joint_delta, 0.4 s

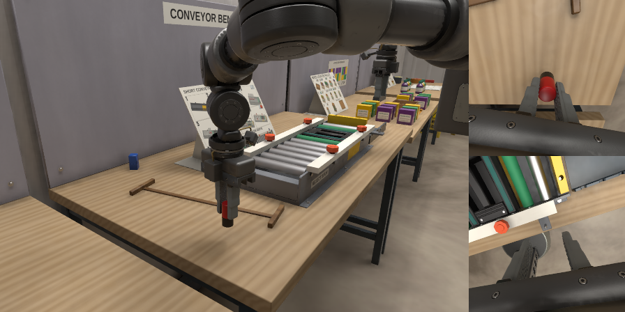R joints 133 49 -130 130 -69 17 -16, 410 -341 1047, 0 0 -100, 0 -100 0, 46. L joints 105 72 -122 111 -72 -2 -149, 406 497 897, 0 0 -100, -99 11 0, 22. Torso joints 747. Base. Camera 6 923 1214, 63 -70 -33, -74 -67 1

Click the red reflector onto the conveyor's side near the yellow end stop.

R495500499501502494501500 L504359539635487505859478 T503 B500500500
